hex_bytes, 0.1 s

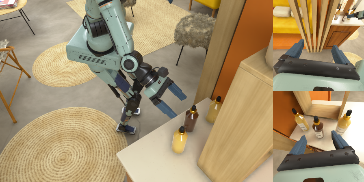R 130 570 469, 71 58 -41, -50 0 -87, 84. L 207 434 1066, 41 52 -75, -90 9 -43, 94. Camera 668, -2 72 69, 100 3 0

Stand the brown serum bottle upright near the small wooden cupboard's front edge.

8068068AD8008008001BE800800800800800800000
